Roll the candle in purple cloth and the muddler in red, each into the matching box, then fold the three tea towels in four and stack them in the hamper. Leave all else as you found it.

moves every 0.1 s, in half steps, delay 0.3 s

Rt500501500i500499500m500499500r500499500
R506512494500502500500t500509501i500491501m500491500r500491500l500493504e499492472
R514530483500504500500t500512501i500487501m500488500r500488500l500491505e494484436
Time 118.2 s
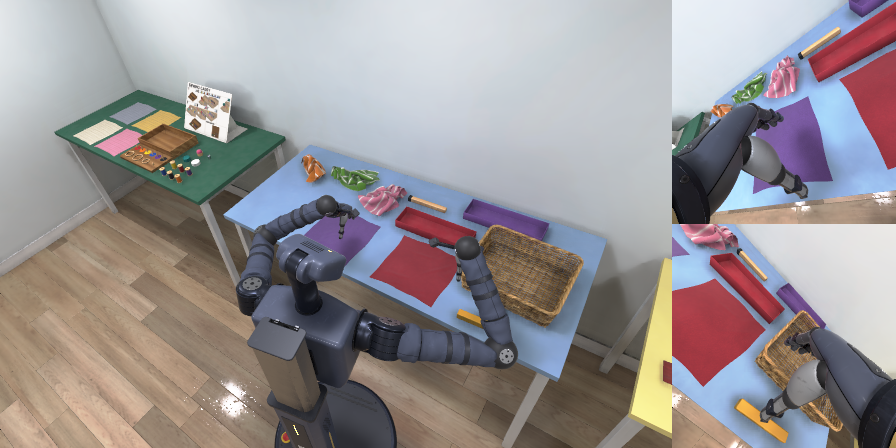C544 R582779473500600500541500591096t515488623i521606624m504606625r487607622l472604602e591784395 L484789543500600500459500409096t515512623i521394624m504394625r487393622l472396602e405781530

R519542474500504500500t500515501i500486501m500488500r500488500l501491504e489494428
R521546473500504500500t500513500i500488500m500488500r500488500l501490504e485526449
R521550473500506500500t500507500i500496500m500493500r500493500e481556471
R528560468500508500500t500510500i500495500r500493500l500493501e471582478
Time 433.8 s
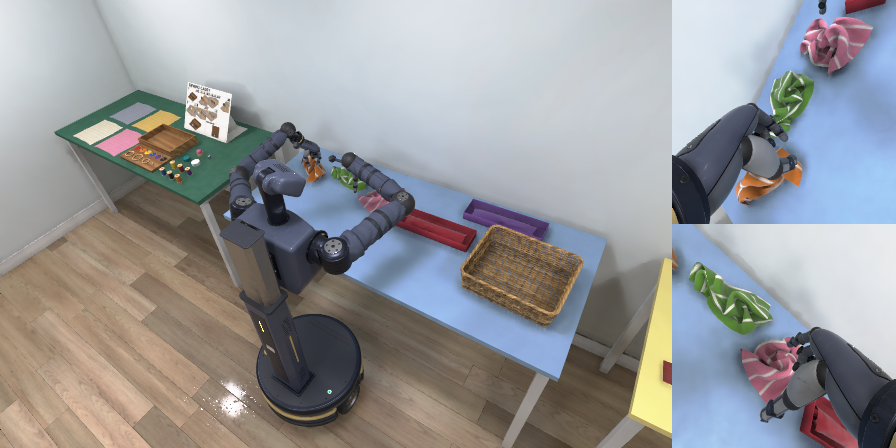C544 R503797621500600500552500586072t515488623i515606623m506544575r490539567l478539561e539759536 L446797670492600498403491476012t515472625i515434625m506457574r490460566l478461559e363778630

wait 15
R504500501t500503501i500498501 L501500499t500502500i500499501
R526500505501500501500t500513501i500484502 L511500497501496499500t500510500i500490501
R550500509503502503500t500515501i500482502 L523500497501494499500i500491500
R570502514t500512500 L534500496500490497500
R578506517503502503500t500510500i500489500 L544500495501488496500
R584508520504504504500t500513500i500489500 L549500495503488494500
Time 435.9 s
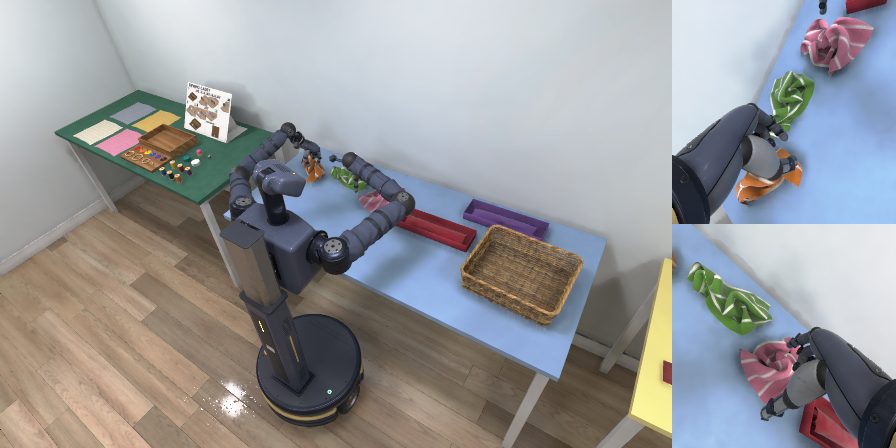C544 R505797622500600500552500586064t515493624i515600625m506544575r490540566l478539560e540759535 L446797669492600498404492475017t515475625i515431626m506457574r490460566l478461559e364778630

R585510521504504504500t500513500i500489500 L555500495503488494500
R588512524504504504500t500511500i500495500 L562502496501486496500
R585516527504504504500t500507500i500494500e504510493 L566504494503484497500
R580520527506504506500t500502500e501510499 L571504496504484496500e548500505
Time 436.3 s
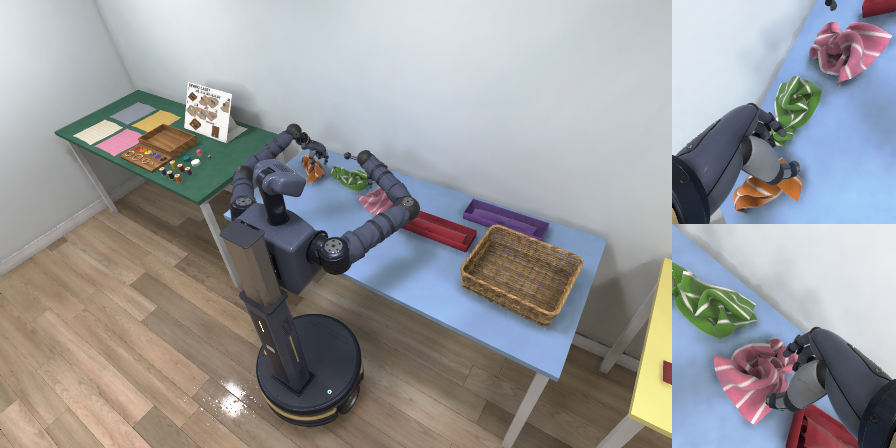C544 R521798626497600502553499585038t515510625i515581626m506544575r490540566l478539560e543762530 L455797668495600498406495467027t515482625i515424625m506457574r490460566l478461559e369779631

R574520527506504506500t500499500i500499500e499514501 L571504496503484494500
R568528527506504506500t501507499i501492499m500500499r500500499l501500499 L571504496501484496500
R560540527504504504500t500502500i500498500m501500500l501500500 L572512497501482499500
R551550527504504504500t500507499i500492499m500500499l500500499 L574514499501482499500
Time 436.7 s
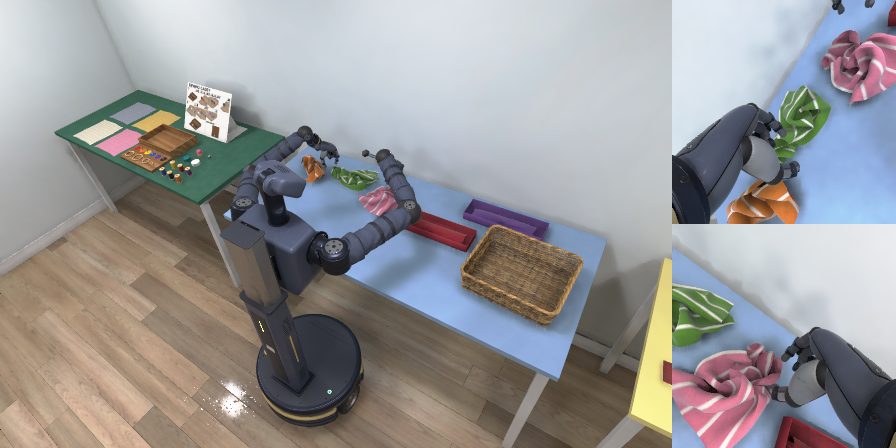C544 R539802631494600505556499583024t515520625i515574626m506544574r490540566l478539560e544765529 L469798667498600499410498457027t515482625i515424625m506457574r490460566l478461559e379780632

R543556525506504506500t500498500i499502500m500500501l500500501 L569518497501482499500
R534554519 L561518497500484500500
R527548515503502503500 L551514499500488500500
R514528511i500502500 L530508498501492499500
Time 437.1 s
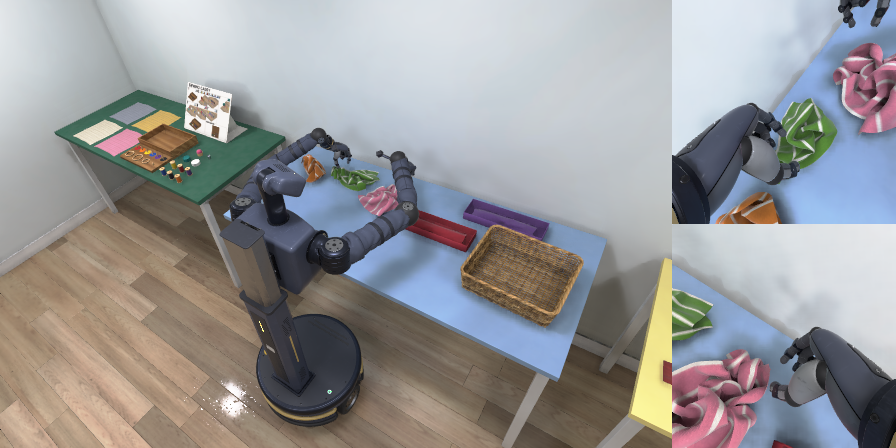C544 R553810637489599508558499581018t515524624i516569625m506543574r490540566l479539559e542770532 L485800667500600500416500445027t515482625i515424625m506457574r490460566l478461559e392779632

hold
Rl500500499
hold
hold
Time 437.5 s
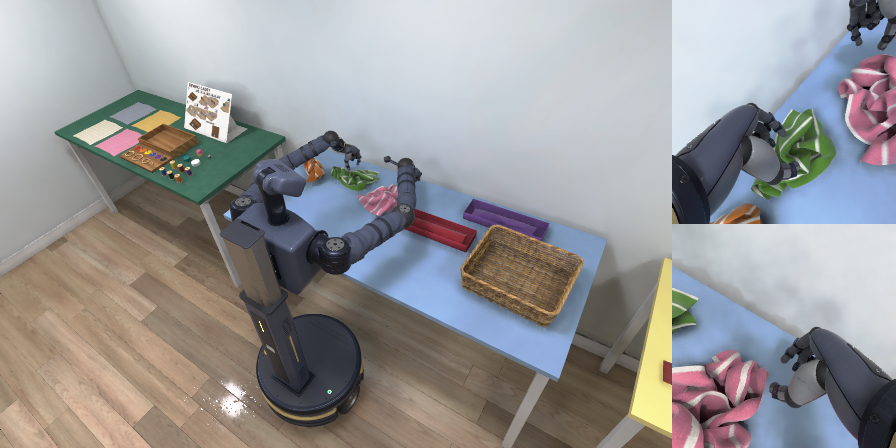C544 R559820640487599511559499581021t515522624i515571625m506544575r490540566l479539560e539775536 L496803666500600500422500438027t515482625i515424625m506457574r490460566l478461559e403779630

Rr500500501 L501500501
hold
R500498500
hold
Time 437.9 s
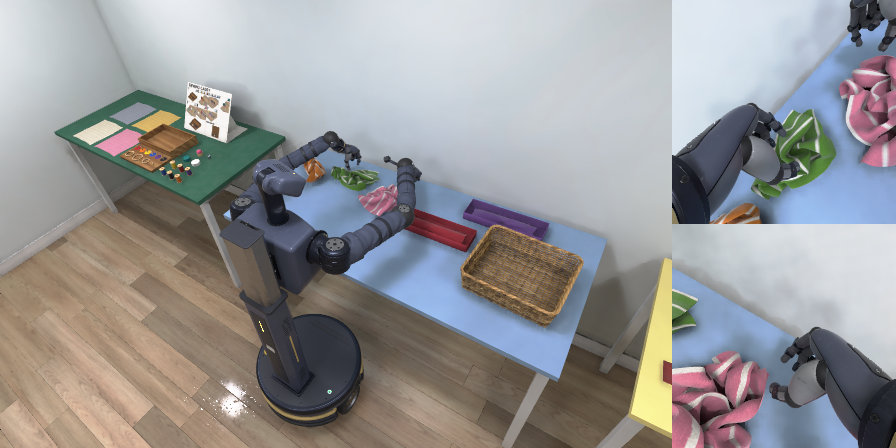C544 R558819641487599511559499581021t515522624i515572625m506544575r490540565l478539559e539775536 L496803666500600500422500438027t515482625i515424625m506457574r490460566l478461559e402779630

hold
R500500500
hold
R504502499504500504500
R510508493507500510500
R514516488512500517500
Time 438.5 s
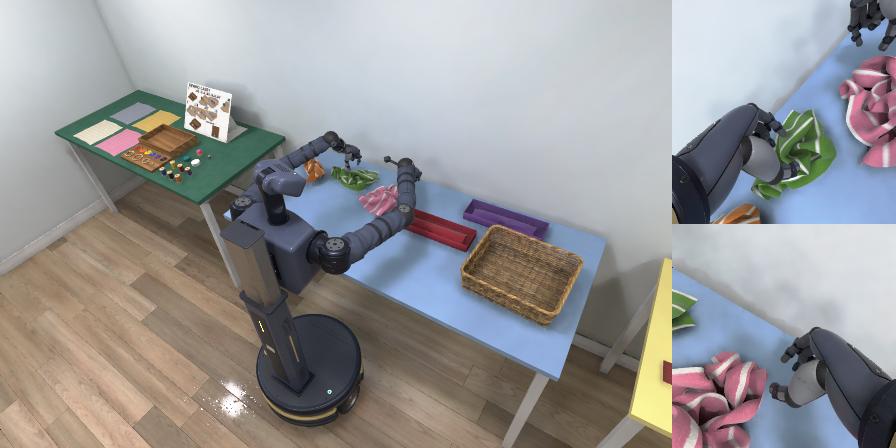C544 R559819641487599511559499581021t515522624i515572625m506544575r490540566l478539559e539775536 L496803666500600500422500438027t515482625i515424625m506457574r490460566l478461559e403779630

R515520490516500521500
R513522493516500521500
R508524494515500520500
R500528500510500515500
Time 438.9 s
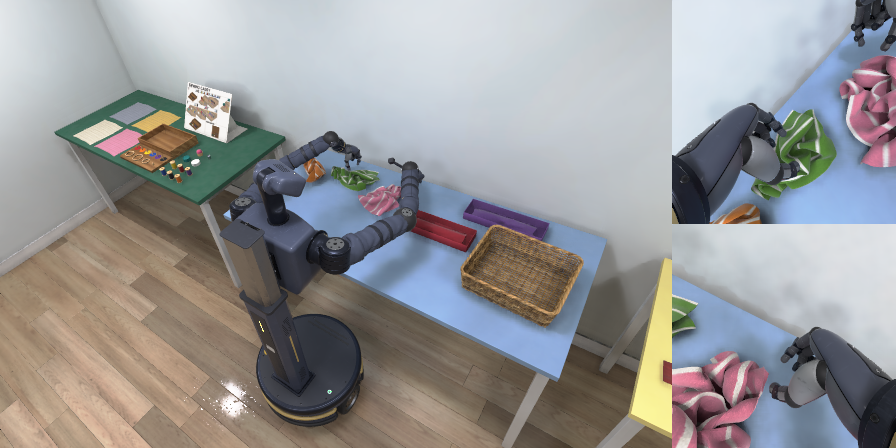C544 R560821640478596518559499580021t515522624i515572625m506544575r490540566l478539559e541778533 L496803666500600500422500438027t515482625i515424625m506457574r490460566l478461559e403779630

R493532507
R486530512
R483528512e492506509
R486526509
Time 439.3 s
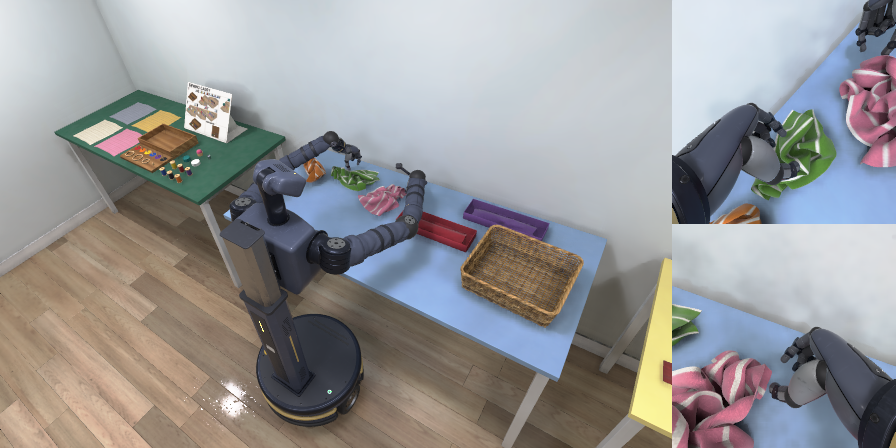C544 R561827639467591526560499580021t515522624i515572625m506544575r490540566l478539559e542784529 L496803666500600500422500438027t515482625i515424625m506457574r490460566l478461559e403779630

R490520507
R493514504
hold
hold
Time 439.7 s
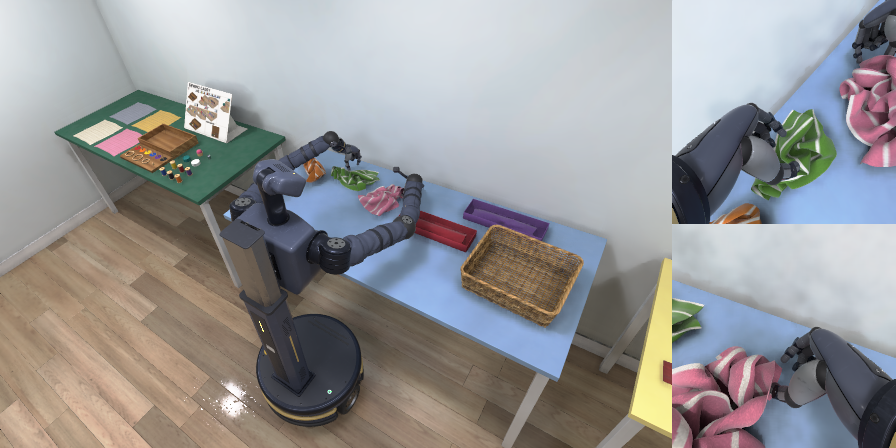C544 R558833642467591526560499580021t515522624i515572625m506544575r490540566l478539559e540786531 L496803667500600500422500438027t515482625i515424625m506457574r490460566l478461559e403779630

R500500500
hold
R499502501
hold
R497504500
hold
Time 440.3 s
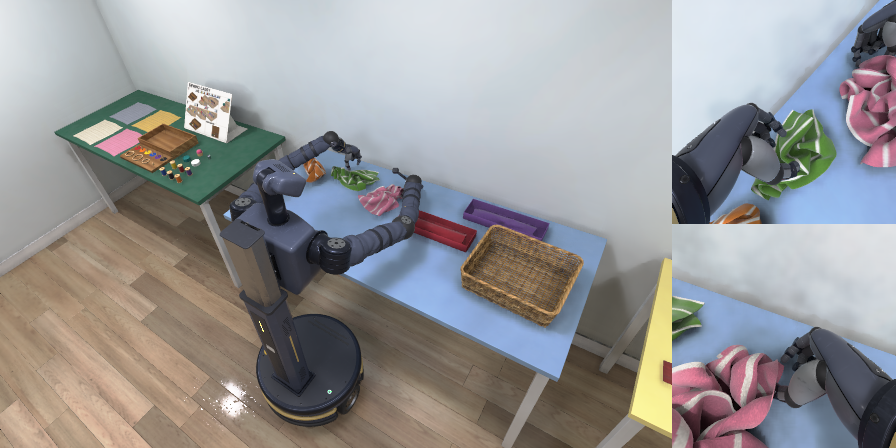C544 R558834642467591526560499580021t515522624i515572625m506544575r490540566l478539559e539787532 L496803666500600500422500438027t515482625i515424625m506457574r490460566l478461559e403779630

R500506500
R499506501
hold
Rt499499501
R500506500
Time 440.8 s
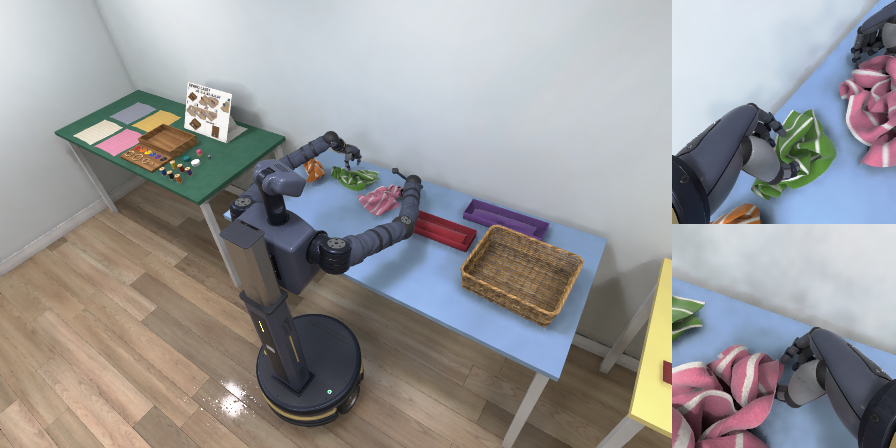C544 R557834642467591526560499580021t516522624i515572625m506544575r490540566l478539559e539787532 L496803666500600500422500438027t515482625i515424625m506457574r490460566l478461559e403779630

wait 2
Rt499505500i500496500
hold
Rt500506499i500496500
Rt499506499i499495500
R500508500t499506500
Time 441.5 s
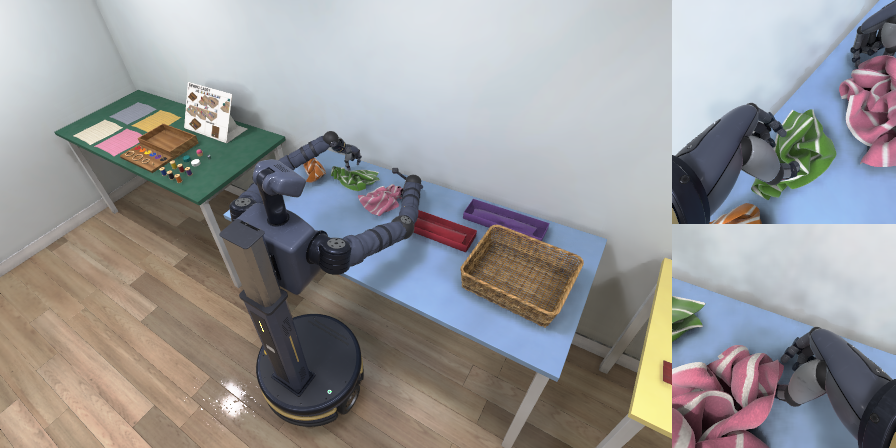C544 R557834642467591526560499580020t516522625i515571625m506543575r490540566l478539559e539787533 L496803666500600500422500438027t515482625i515424625m506457574r490460566l478461559e403779630

R500508500t499504500i500495500
Rt499504500i501494500
Rt499505500
R501510501t498505500i500494500
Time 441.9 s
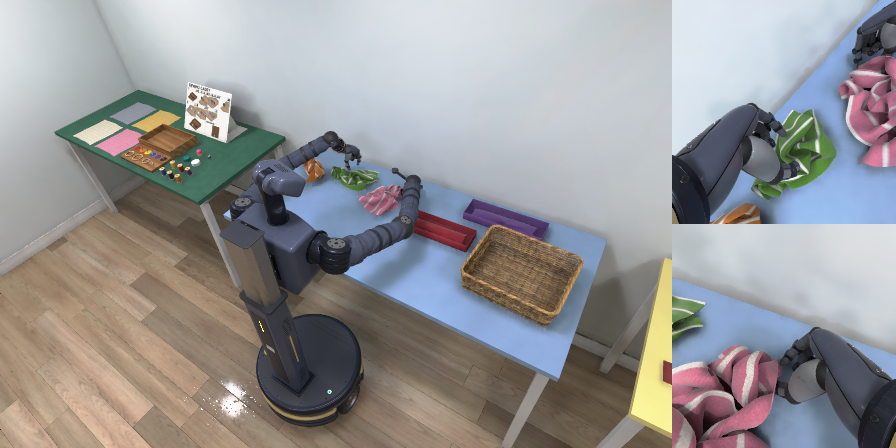C544 R557834643467591526559499580011t516528624i515566625m506543575r490540566l478539559e539787533 L496803666500600500422500438027t515482625i515424625m506457574r490460566l478461559e403779630

Rt498506500i500495500
Rt498506499i501494500
Rt498507499i501494500
Rt498507499i501494499
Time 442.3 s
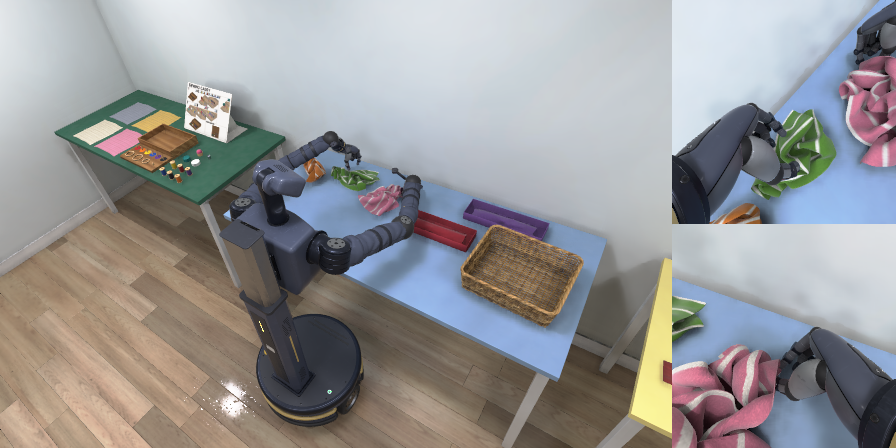C544 R557834642467591526560499580005t517532625i516560626m506543575r490540566l478539559e539787533 L496803666501600500422500438027t515482625i515424625m506457574r490460566l478461559e403779630

Ri501493499
Rt498505500i501494499
Rt497505500
Rt497507499
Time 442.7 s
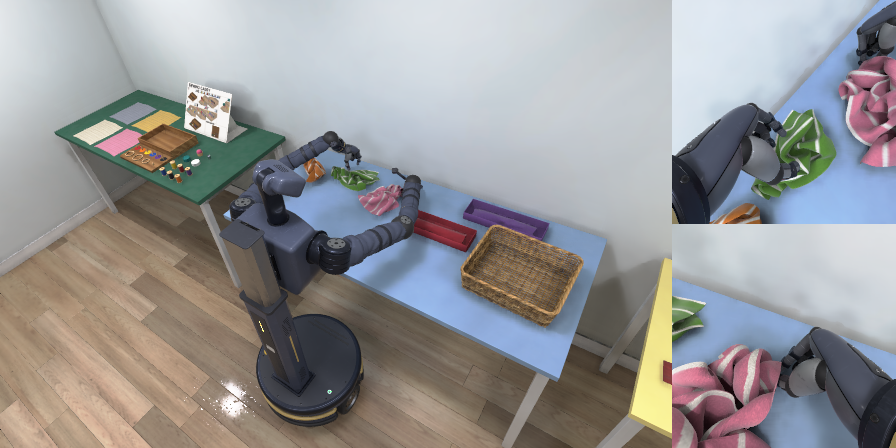C544 R557834643467591526560499580000t517537625i517553626m506543575r490540566l478539559e538787533 L496803666500600500422500438027t515482625i515424625m506457574r490460566l478461559e403779630

Rt497508499i500497499
hold
hold
Rt498509498i500498500
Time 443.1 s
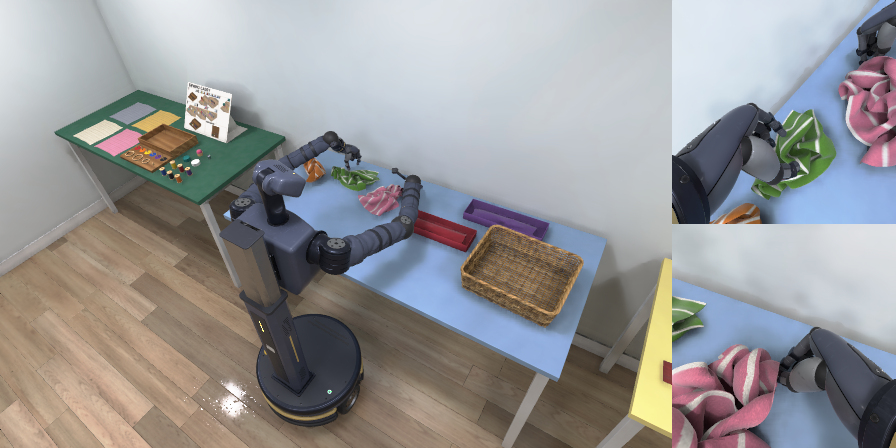C544 R557834643467591526560499580000t517539626i517551625m506543575r490540566l478539559e538787533 L496803666501600500422500438027t515482625i515424625m506457574r490460566l478461559e403779630

Rt498513496i501493498m500500498r500500499
Rt499517495i502488496m500500497r500500497l501500497
Rt499517494i502487495m500500497
R500512500m500500497r500500497
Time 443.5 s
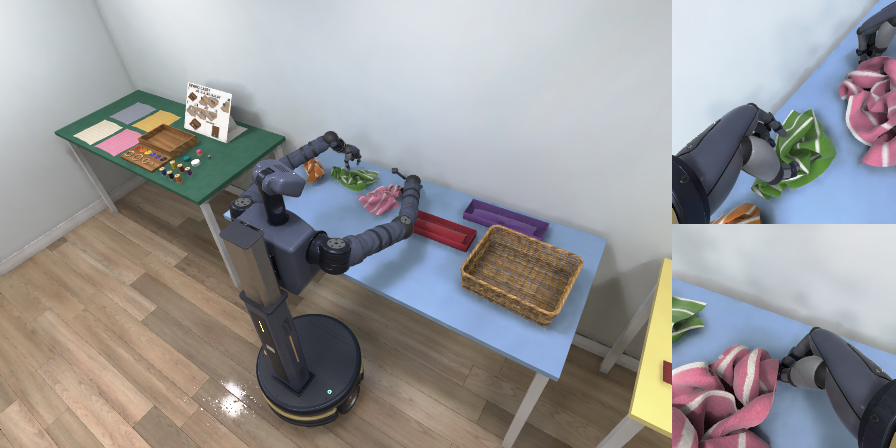C544 R557834643467591526559499580000t517541626i516553626m506543575r490540566l478539559e538787533 L495803666501600500422500438027t515482625i515424625m506457574r490460566l478461559e403779630

Rm500500497r500500497l501501497
Rm500500497r500500497
Rt499515495m500500497r500500497l500500498
Rm500500497r500500497l500500498
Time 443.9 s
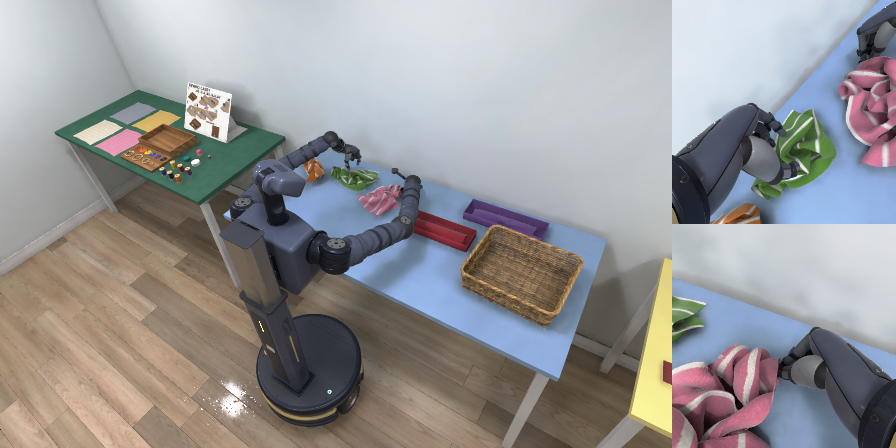C544 R557834643467591526560498580000t517544626i516553626m506544571r490540563l479539557e538787533 L496803666500600500422500438027t515482625i515424625m506457574r490460566l478461559e403779630

Rm500500497l500500498
Rm500500497r500501498l500501498
Rm500500497
Rm500501498r500501499l500501499
Rm500501498r499501499l500501499
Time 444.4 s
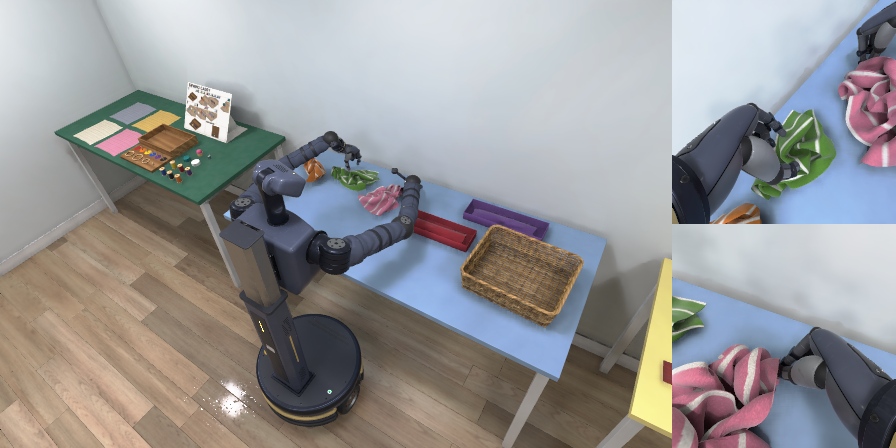C544 R557834643467591526560498580000t517544626i516554626m506544566r490540559l479540553e538787533 L496803666501600500422500438027t515482625i515424625m506457574r490460566l478461559e403779630

hold
R503502500500500500500r500501499
R506500497r500501499l500501500
R511496494r500502499
R513488490499500501500t499511496i502489496
R511478488t499508497i501492497m500500502r500500501l501499501
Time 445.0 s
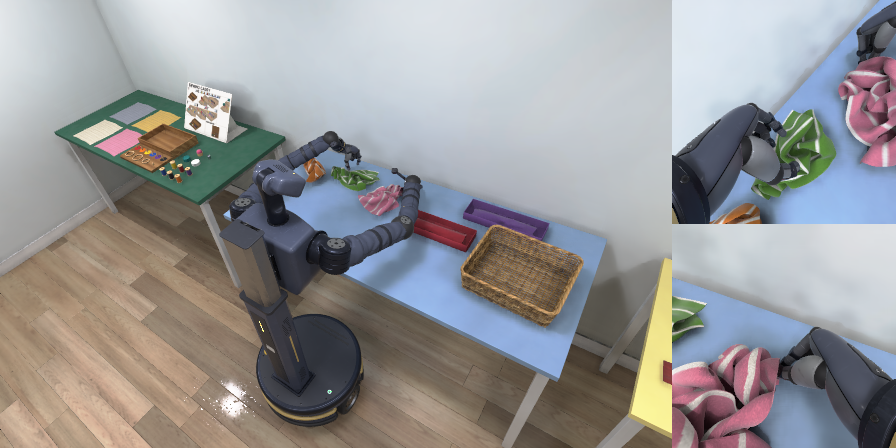C544 R557834643467591526559498580000t517544625i516554626m506545563r490541557l478541551e539787533 L496803666500600500422500438027t515482625i515424625m506457574r490460566l478461559e403779630

R511472488497500497500t499510497i501491497r500499502l501499502
R511470488496502496500t500511497i502490497
R511472491496502493500t500512496i502488496l500500501
R508474491494500492500t499499499i500497499m500499502r500500501
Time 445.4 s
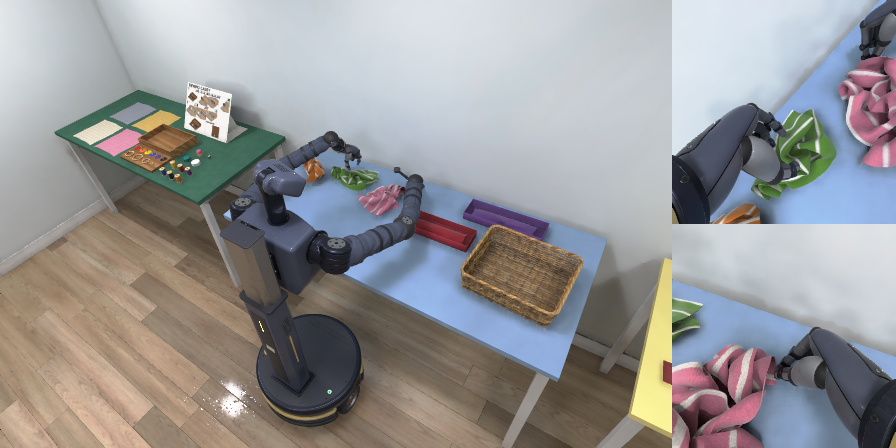C544 R559832641466590526560499580000t516544625i516554626m506545563r490543556l478542551e540786531 L496803666500600500422500438027t515482625i515424625m506457574r490460566l478461559e403779630

R505476491496500493500i500497499m500499505r500499503l500499503
R504480493496500496500m500499506r500499505l501498504
Rt501513495i503486495m500500502r500500502l501499502
Rm500500497r500501498l500501498
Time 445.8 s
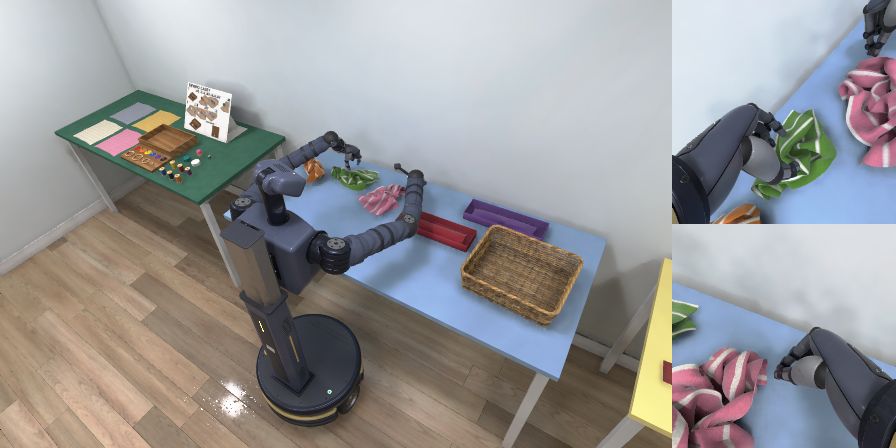C544 R561826639471593523560499580000t516543626i516554626m506545565r490542558l478541553e542783530 L496803666500600500422500438027t515482625i515424625m506457574r490460566l478461559e403779630

Rm500500497r500500497l500501498
Rm500500497r500500497l500501498
Rm500500497r500501497l500501498
Rr500501497
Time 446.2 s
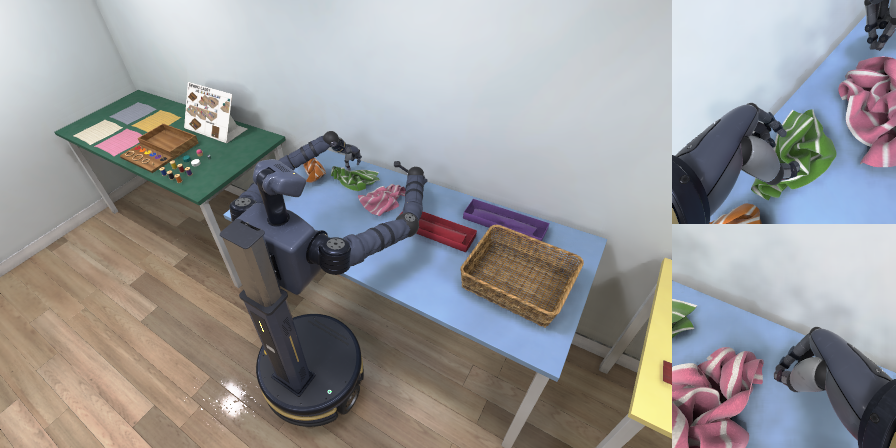C544 R562824638472594521560500580000t516542625i518552626m506544568r490541561l479540555e542781529 L496803666500600500422500438027t515482625i515424625m506457574r490460566l478461559e403779630

Rm500501498l500501498
R499498499m500501498r499501499
hold
hold
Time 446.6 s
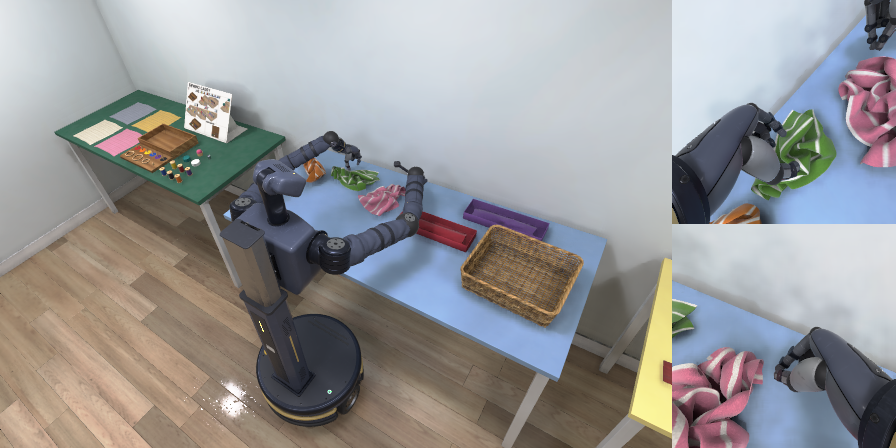C544 R562824638472594521560500580000t516542625i518552626m506544564r490542557l478542552e542781529 L496803666500600500422500438027t515482625i515424625m506457574r490460566l478461559e403779630

hold
R497500503500494494500t500512496
R494498503501486490500t500503498i500496498m500499503r500500502l501499502
R492498503503482489500t499490500i498509500m500498507r500499504
R492498503504480487500t499481500i497519500m500499507r500498505l501498507
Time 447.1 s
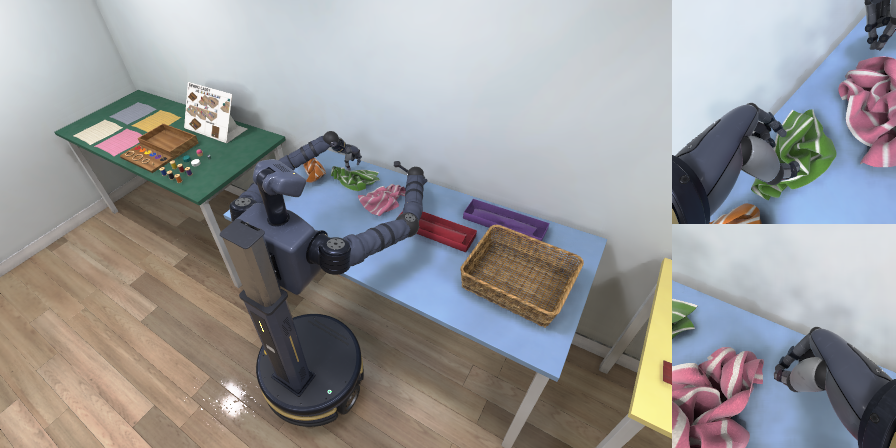C544 R562824638472594521560500580000t516542625i518552626m506545563r490543556l478542551e543781529 L496803666500600500422500438027t515482625i515424625m506457574r490460566l478461559e403779630

R490496504503478486500m500500506
R490496504504476484500m500500502r500500502
R490496504504474482500m500500502r500500502l500499502
R490498504504472482500m500500502
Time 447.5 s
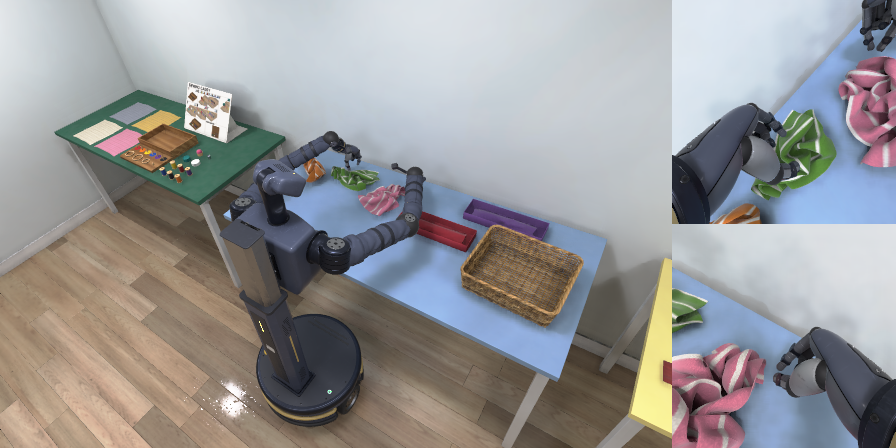C544 R561823638478596519550494587003t515534625i517560626m506543569r490542560l479541554e543781529 L496803666500600500422500438027t515482625i515424625m506457574r490460566l478461559e403779630

R489496506504472482500r500500502
R489498503504472482500m500500502r500500502
R489496503504472482500
R490496504504472482500e499498504
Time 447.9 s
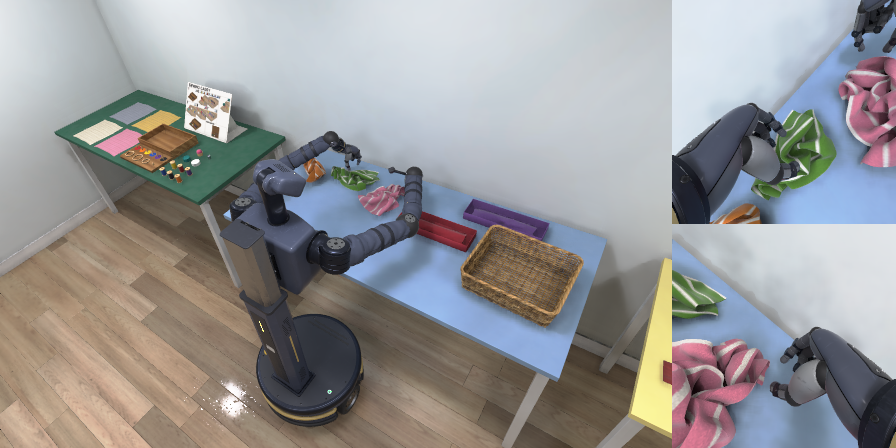C544 R559823639487597518531486594019t515523625i516571626m506543572r490541563l478539559e542782529 L496803666500600500422500438027t515482625i515424625m506457574r490460566l478461559e403779630

R490496504504472482500r500499501e499496504
R489498503504472482500e499500501
R489498503504472482500
R490498504502474483500
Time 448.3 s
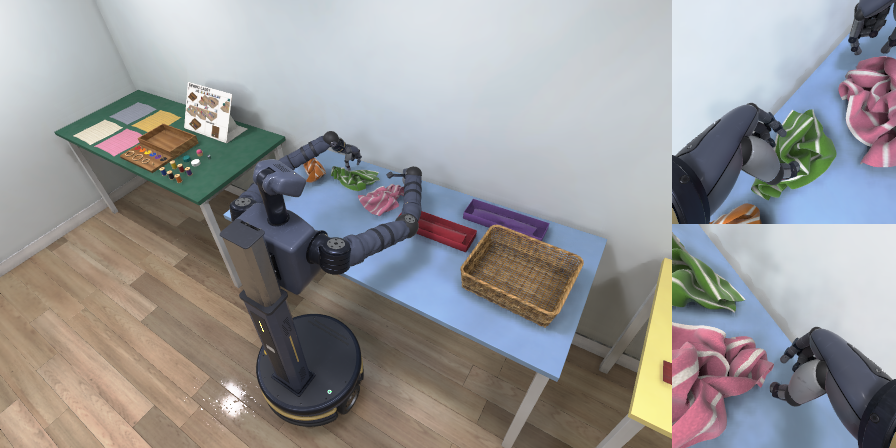C544 R557822640497598519508481598020t515523625i516571626m506543574r490541565l478539559e542782530 L496803666500600500422500438027t515482625i515424625m506457574r490460566l478461559e403779630

R492496503503478486500
R492498503504480487500
R493498502503482489500
R493498502501484490500
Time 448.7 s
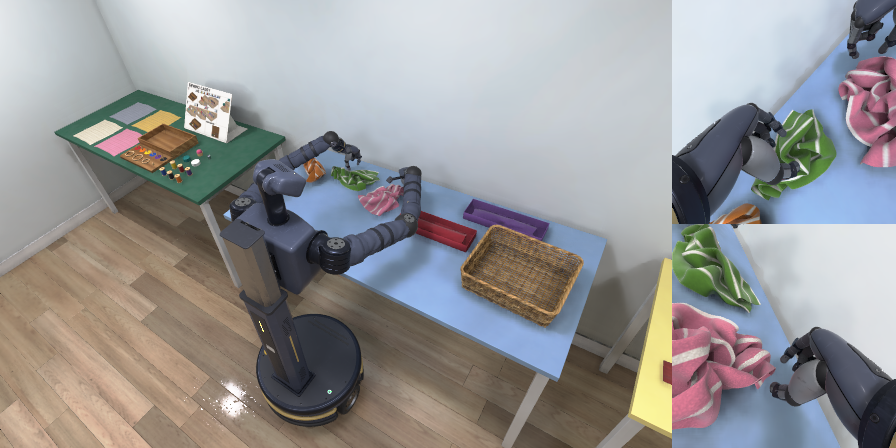C544 R555821641506597522485479597020t515523625i516571626m506543574r490540566l478539559e541782531 L496803666500600500422500438027t515482625i515424625m506457574r490460566l478461559e403779630

hold
hold
R500500500500500500500
hold
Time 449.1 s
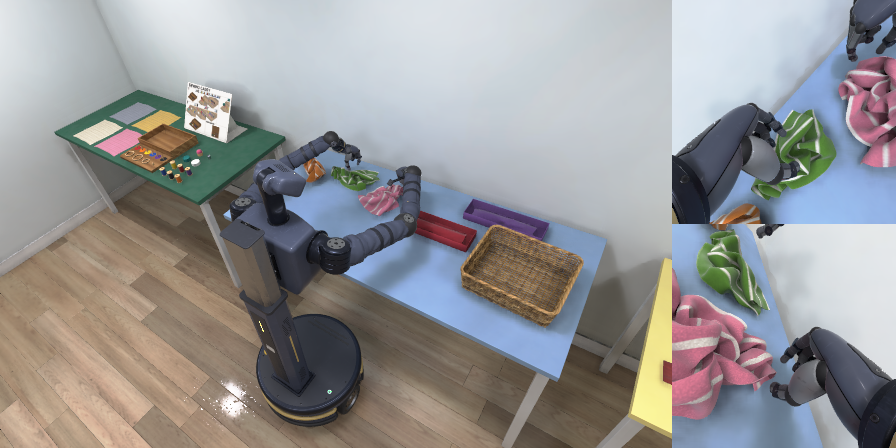C544 R554821642511596525470479593020t515523625i516571626m506543574r490540566l478539559e541783531 L496803666500600500422500438027t515482625i515424625m506457574r490460566l478461559e403779630

R500500500
R501508501
R501516504
R503524506
R503528508
R503530508
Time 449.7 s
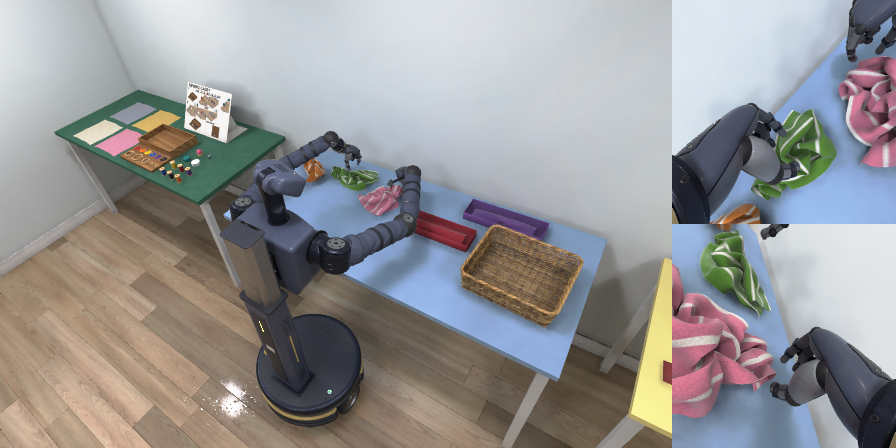C544 R554822642512596525469479593020t515523625i516571626m506543574r490540566l478539559e540783532 L496803666500600500422500438027t515482625i515424625m506457574r490460566l478461559e403779630

R504528507
R503524506
R501520504
R501512501
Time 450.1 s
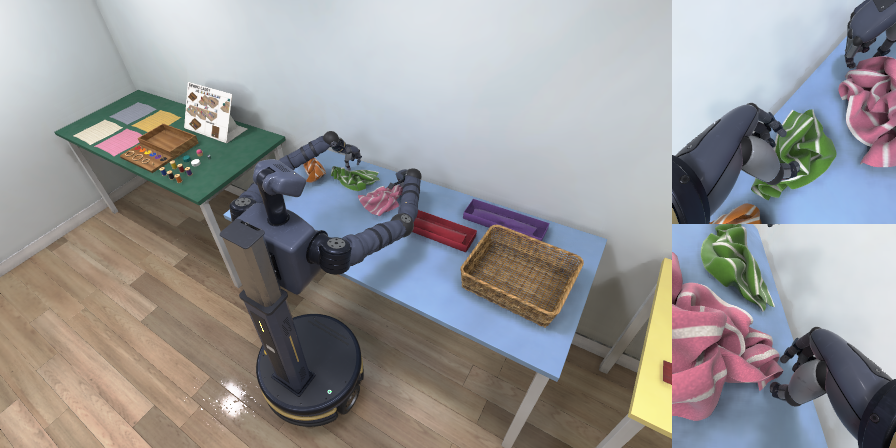C544 R555827644511596525469479593020t515523625i516571626m506543574r490540566l478539559e538786534 L496803666500600500422500438027t515482625i515424625m506457574r490460566l478461559e403779630

hold
hold
Rt500506500i499494500
hold
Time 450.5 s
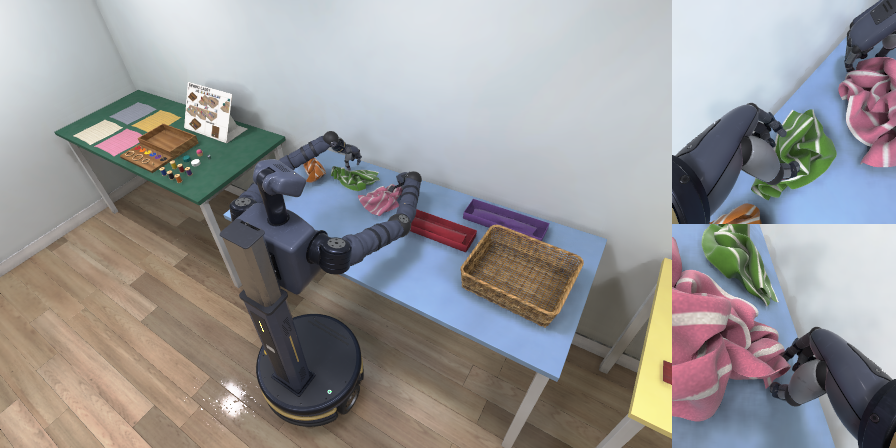C544 R555832645512596525469479593020t515523625i516571626m506543574r490540566l478539559e536787536 L496803667500600500422500438027t515482625i515424625m506457574r490460566l478461559e403779630

Rt500506500i500493500
Rt500506500i501493500
Rt500505500i501493500
Rt500506500i501493500
Rt500506500i500493500
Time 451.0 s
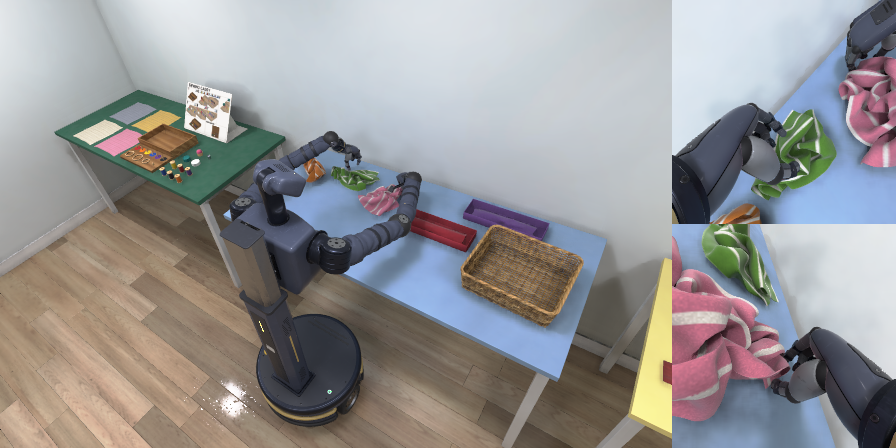C544 R555832645512596525469479593011t515528625i515566626m506543574r490540566l478539559e536787536 L496803666500600500422500438027t515482625i515424625m506457574r490460566l478461559e403779630

Rt500506499i501493499
Rt500506500i501492499
Rt500505500i501494499
Rt500506500i501494499
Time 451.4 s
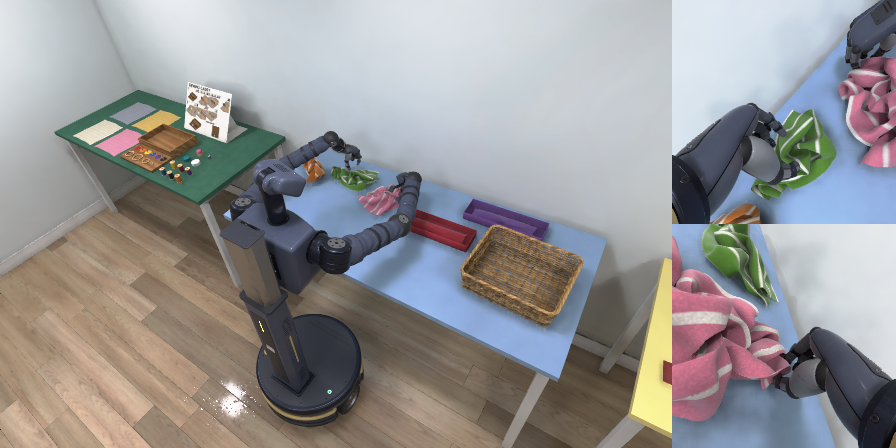C544 R555832645512596525469479593000t515535625i516557626m506543574r490540566l478539559e536787536 L496803666500600500422500438027t515482625i515424625m506457574r490460566l478461559e403779630

Rt500508499i501493498
Rt501506498i501494498
Rt501510496i502489496m500500499r500500499l501500499
Rt501515495i502485495m500500497r500500497l501500497
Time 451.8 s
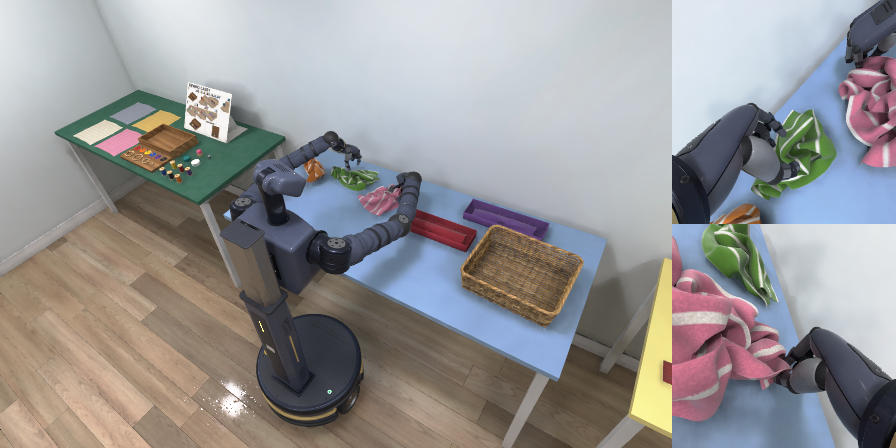C544 R555832645512596525469479593000t515538626i516554626m506543574r490540566l478539559e536787536 L496803666500600500422500438027t515482625i515424625m506457574r490460566l478461559e403779630

Ri502484495
Rt501516495m500500497r500500497l501500497
Rm500500497r500500497l501501497
Rm500500497
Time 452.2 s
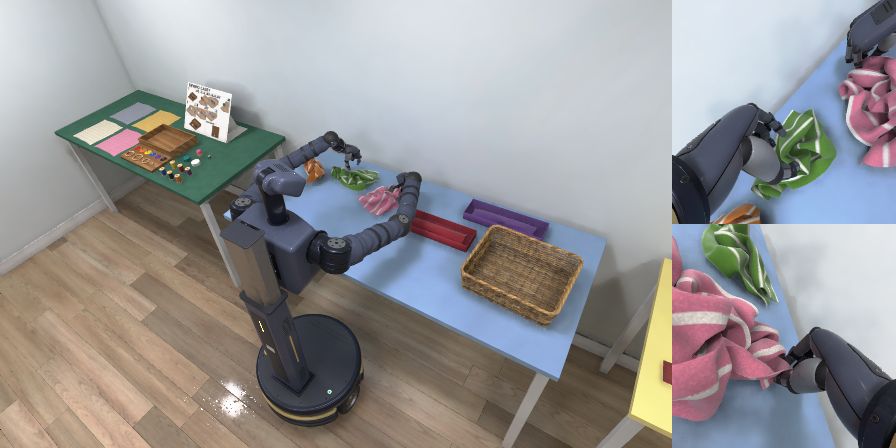C544 R555832645512596525469479593000t515538625i516554626m506543573r490540565l479539558e536787536 L496803666500600500422500438027t515482625i515424625m506457574r490460566l478461559e403779630

Rm500500497r500500497l500500498
Rm500500497r500501497l500500498
Rm500500497
Rm500500497r500501498l500501499
Rr500501498l500501499
Rm500501498
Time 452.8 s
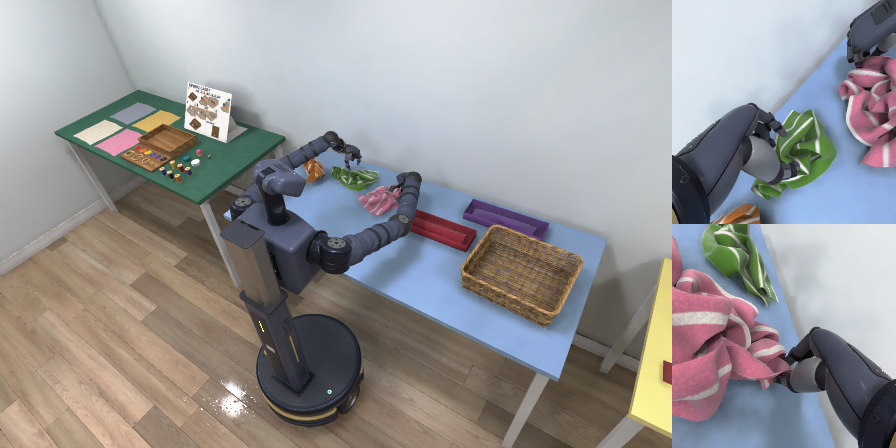C544 R555832645512596525469479593000t515539626i516554626m506543566r490540559l479540553e536787536 L496803666500600500422500438027t515482625i515424625m506457574r490460566l478461559e403779630

Rr500501499l500501499
Rm500501499r500501499
hold
Rr499501499l500501500
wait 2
R501486499497504503500
R503470497496508507500
R504458493495510509500
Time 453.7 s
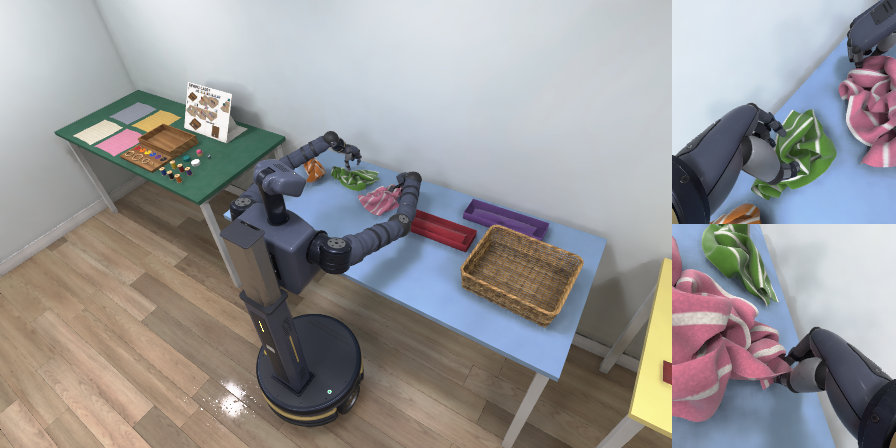C544 R555832645512596525469479593000t515539626i516554626m506545563r490543556l478542551e536787536 L496803666500600500422500438027t515482625i515424625m506457574r490460566l478461559e403779630

R507456487493512510500
R511452486492514511500
R512450481492516514500e515468487
R515450476492520514500e521466478
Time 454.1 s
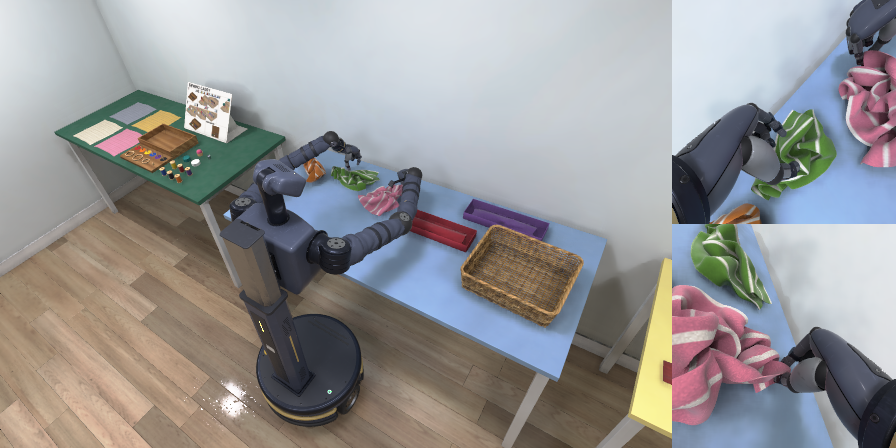C544 R556825644508597522475481595000t514539626i516553626m506545563r490543556l478542551e537784536 L496803667500600500422500438027t515482625i515424625m506457574r490460566l478461559e403779630

R518450470492522514500e522472477
R522450466493522516500e524470473
R525452463493522516500e522476471
R523452461493522513500e522474468
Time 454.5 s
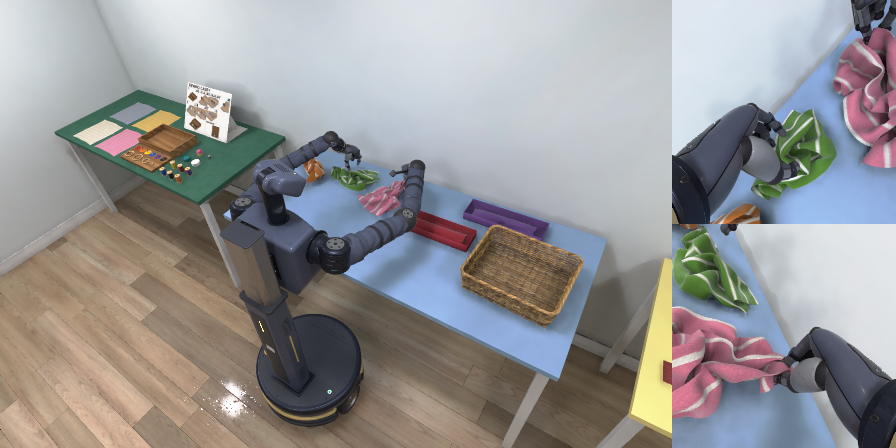C544 R558815639501599515490485598000t514539626i516553626m506545563r490543556l478542551e541778533 L496803667500600500422500438027t515482625i515424625m506457574r490460566l478461559e403779630

R519454463493520513500
R519454463495518511500
R518460464496518510500
R518464467497518509500
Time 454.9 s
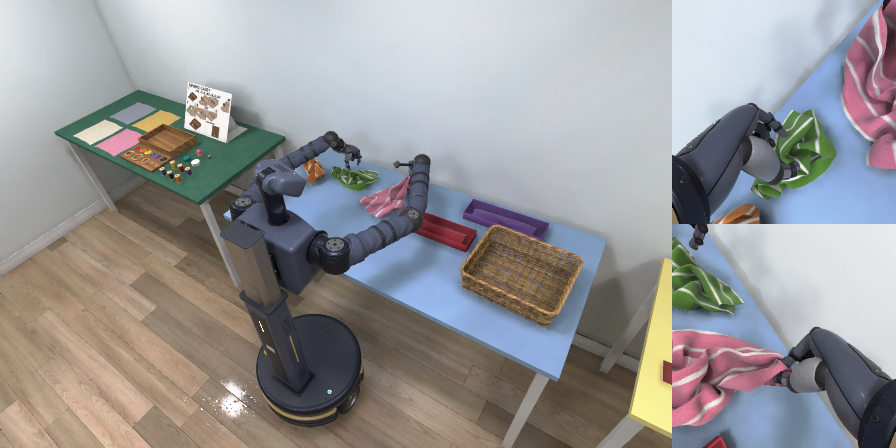C544 R563805631493599511508490599000t514538626i516553626m506545563r490543556l478542551e546773526 L496803666500600500422500438027t515482625i515424625m506457574r490460566l478461559e403779630

R514468469497516509500
R512470473497512506500
R511476477499510504500
R505486486497506503500
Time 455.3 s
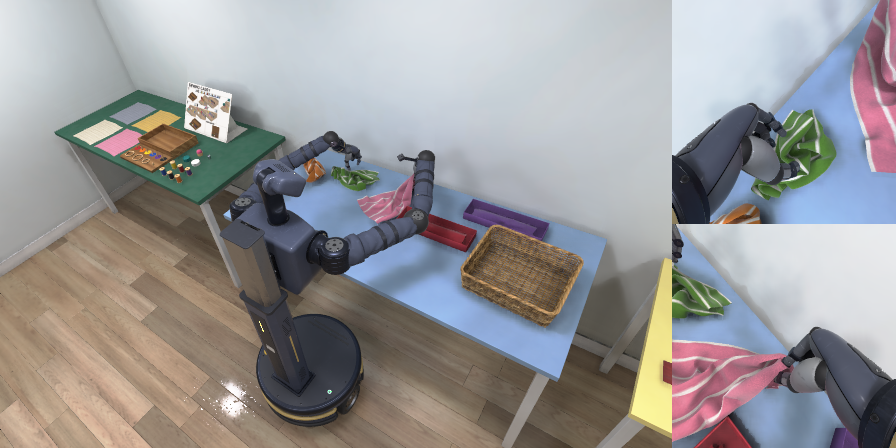C544 R566796623487599510522493597000t514538626i516553626m506545563r489543556l478542551e549768520 L496803666500600500422500438027t515482625i515424625m506457574r490460566l478461559e403779630

R503496494
R500500500500500500500
hold
hold
